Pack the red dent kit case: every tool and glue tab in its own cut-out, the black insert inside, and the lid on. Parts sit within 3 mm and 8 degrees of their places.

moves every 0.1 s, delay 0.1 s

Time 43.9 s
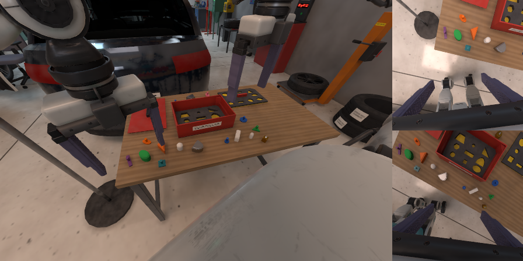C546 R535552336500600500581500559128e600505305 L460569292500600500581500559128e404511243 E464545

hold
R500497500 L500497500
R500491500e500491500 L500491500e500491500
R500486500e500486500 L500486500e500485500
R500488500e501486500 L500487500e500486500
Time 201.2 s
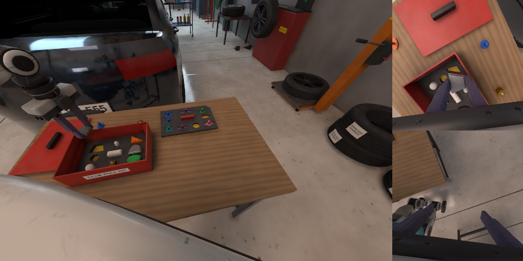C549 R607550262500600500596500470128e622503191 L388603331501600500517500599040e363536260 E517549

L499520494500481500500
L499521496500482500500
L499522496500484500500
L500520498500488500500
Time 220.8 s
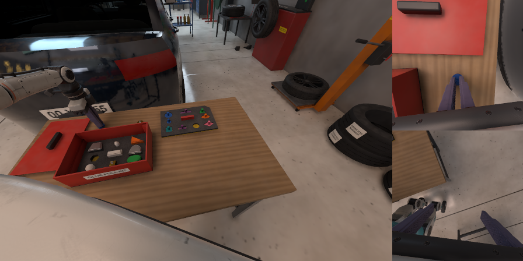C549 R607550262500600500596500470128e622503191 L374627366500600500470500595011e381541293 E517549

L547489498
L552490499500501500500
L553492500
L553492500500502499500
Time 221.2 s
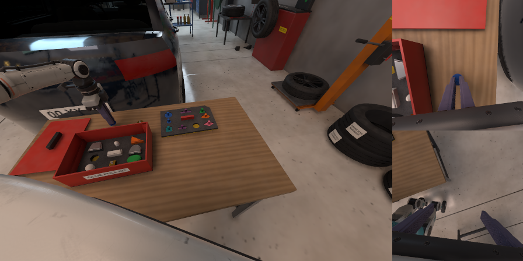C549 R607550262500600500596500470128e622503191 L393621365499600501472499596011e380537292 E517549

L552493499e511494513
L553493499
L553494499499501500500
L553495499
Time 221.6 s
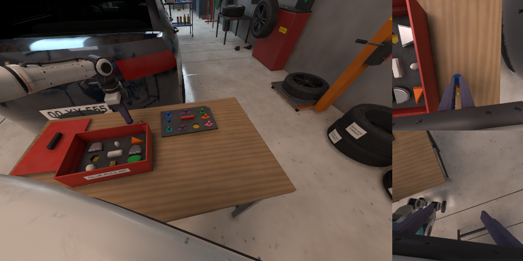C549 R607551262500600500596500470128e622503191 L416619365500600501473499596011e385536297 E517549

L553495499500501499500
L552495499e524497516
L552496499500501499500e527494517
L553497500500502500500e531497518
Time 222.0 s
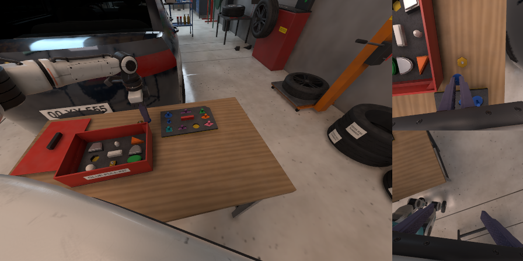C549 R607551262500600500596500470128e622503191 L439616364500600500475500597011e395535305 E517549

L553497500
L553499499
L553500499501501499500
L552501499
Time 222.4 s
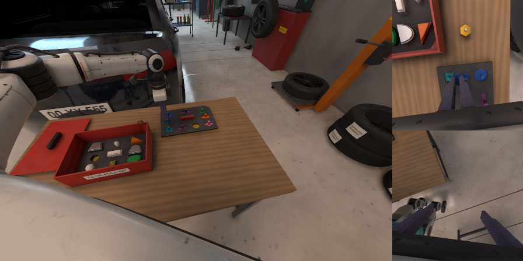C549 R607550262500600500596500470128e622503191 L463615364500600500476500597011e410535313 E517549

L552503500500502500500e543502510
L551507500500502500500e545502508
L548510500
L534513499501501499500
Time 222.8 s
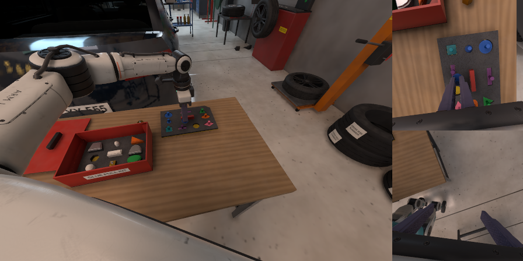C549 R607550262500600500596500470128e622503191 L486616364500600500479500598011e429536317 E517549

L520514500501502499500
L509510501
L505506500
hold
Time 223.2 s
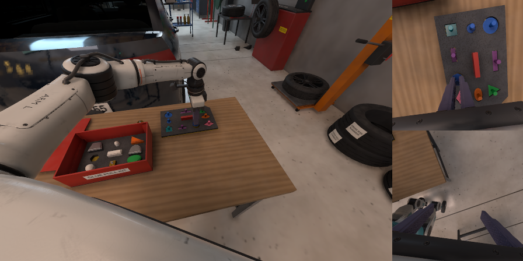C549 R607550262500600500596500470128e622503191 L497622364500600501481499598011e439540318 E517549

hold
hold
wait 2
L500502501
L499504501500500501500
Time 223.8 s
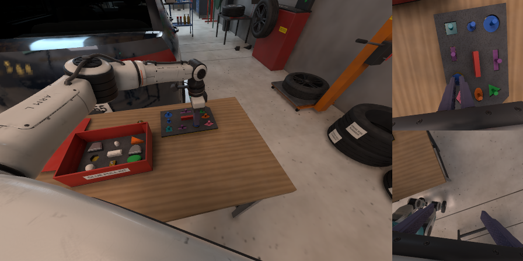C549 R607550262500600500596500470128e622503191 L497622364500600501481499598011e439540318 E517549

L500506500
L500506500
L500506500
L500505500
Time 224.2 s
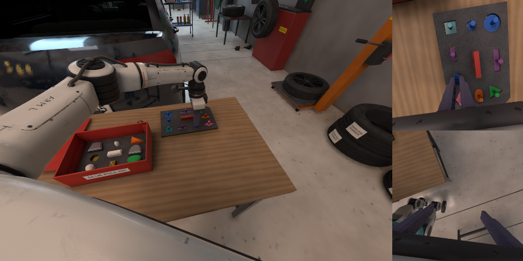C549 R607550262500600500596500470128e622503191 L497624364500600501481499598011e440541317 E517549

L500503500
hold
hold
L499502500
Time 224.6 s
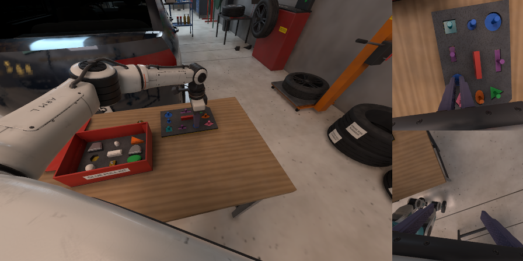C549 R607550262500600500596500470128e622503191 L497626364500600501481499598011e440542317 E517549

L499503500499500500514
L500503500499500500509
hold
hold
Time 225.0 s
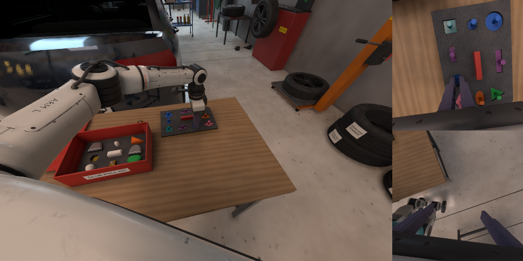C549 R607550262500600500596500470128e622503191 L497627364500600500481500598019e441543317 E517549

hold
hold
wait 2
L496488500
L490477500
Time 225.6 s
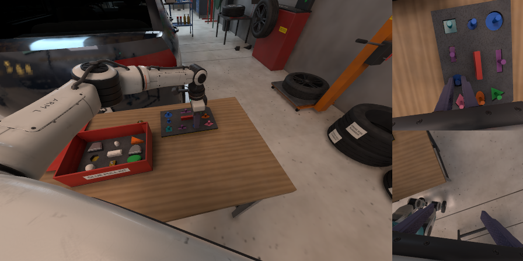C549 R607550262500600500596500470128e622503191 L497627364499600500481500598020e441543317 E517549

L474477502e473483500
L459484501500500500535
L451489502
L450493502
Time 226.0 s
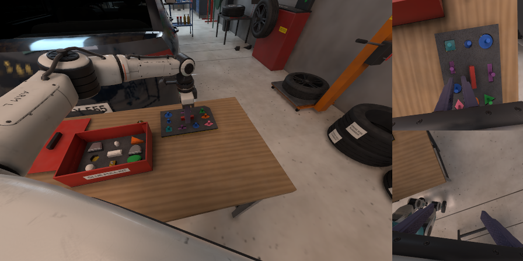C549 R607550262500600500596500470128e622503191 L484618364500600501481499598020e429537317 E517549

L450495502
L450497502
L450498502e466497487
L450499502500501500500e469496487
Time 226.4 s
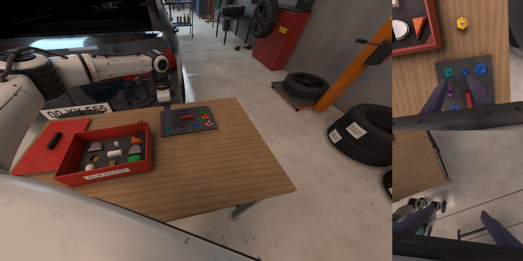C549 R607550262500600500596500470128e622503191 L461616365500600501481499598055e411536313 E517549

L450500502e471497486
L450502501
L452503502
L454504502
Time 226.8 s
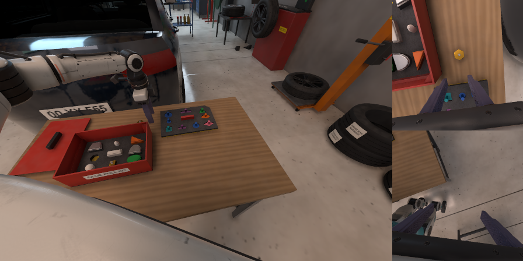C549 R607550262500600500596500470128e622503191 L439616366500600501482499598055e397534306 E517549

L465506501
L477506501
L487505501
L494503501499501500500
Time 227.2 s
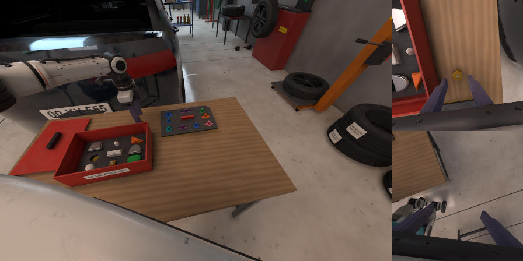C549 R607550262500600500596500470128e622503191 L426618367500600501482499598055e390536302 E517549

L498501500
hold
hold
hold
hold
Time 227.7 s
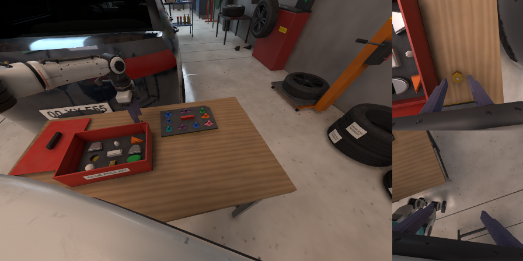C549 R607550262500600500596500470128e622503191 L425619367500600500483500598055e390536302 E517549

L500509500500499501500
L499518500
L499520500
L500516500
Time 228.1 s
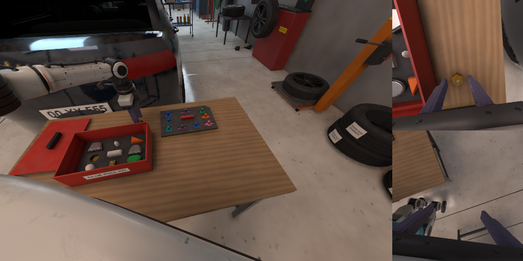C549 R607550262500600500596500470128e622503191 L424624367499600500482500598055e391538302 E517549

L501509500
hold
hold
L499500499500500500460
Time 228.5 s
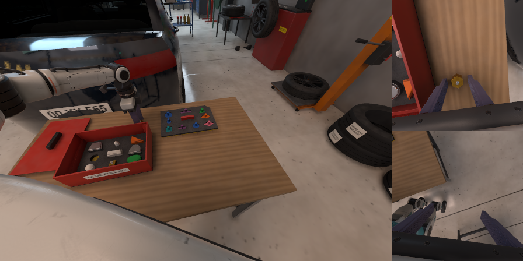C549 R607550262500600500596500470128e622503191 L425627367499600500482500598055e392540303 E517549

L499500500500500500460
L500500500500500500460
hold
L500500500500500500464
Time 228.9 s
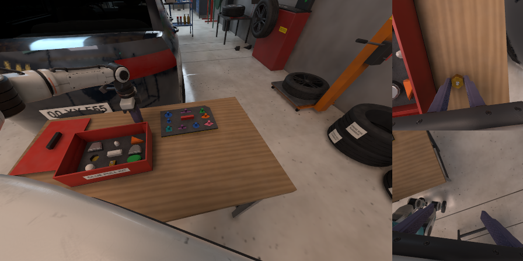C549 R607550262500600500596500470128e622503191 L425627367500600500482500598029e392540302 E517549

L500500500
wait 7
L500487500e497492497
L499473499e495487497
L497461495e490483491
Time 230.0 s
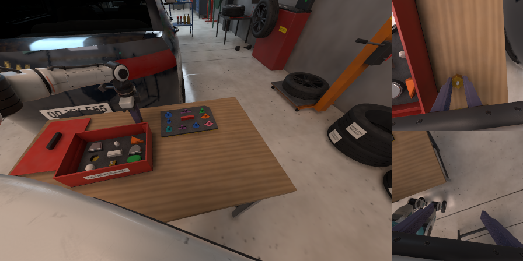C549 R607551262500600500596500470128e622503191 L424624367500600500482500598029e391539302 E517549

L493457489500499500500
L487459481
L482466473
L477476466
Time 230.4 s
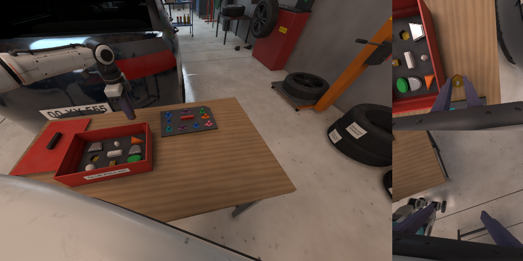C549 R607551262500600500596500470128e622503191 L420606360500600501481499598029e384533296 E517549

L474486462
L473495460499499500500
L473502460
L472508460
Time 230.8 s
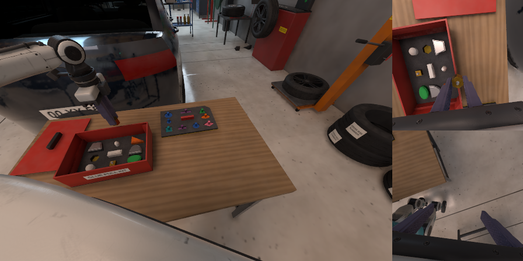C549 R607550262500600500596500470128e622503191 L409601344500600501480499598029e372533281 E517549

L473512461
L474515462
L475518463499499500500e489509458
L477523466e492511461
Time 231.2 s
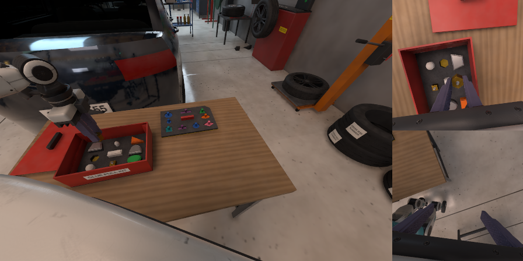C549 R607550262500600500596500470128e622503191 L397607327500600501480499598029e363537262 E517549

L480526471e494508465
L488524482
L495519492
L499512498
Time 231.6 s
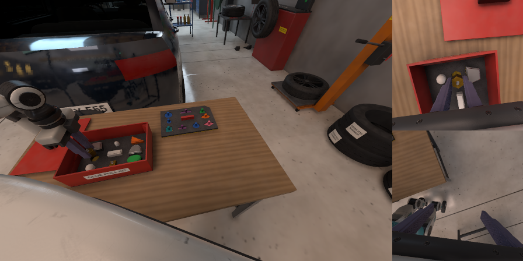C549 R607550262500600500596500470128e622503191 L390617316500600500479500598029e361540248 E517549

L500506500
L500502500
hold
hold
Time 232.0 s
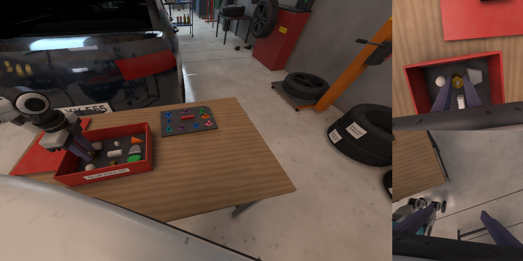C549 R607550262500600500596500470128e622503191 L390620316500600500479500598029e360540248 E517549

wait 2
L500501499500499500500
L500503499
L500505499
L500505500
L500504500
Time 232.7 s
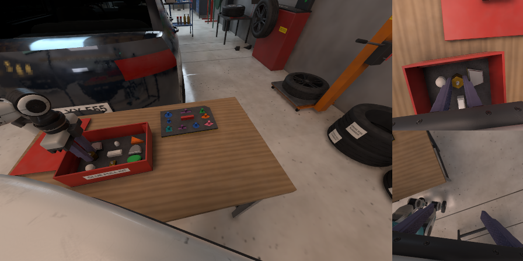C549 R607550262500600500596500470128e622503191 L390622316500600500478500598029e360540248 E517549

L500504500
hold
hold
hold
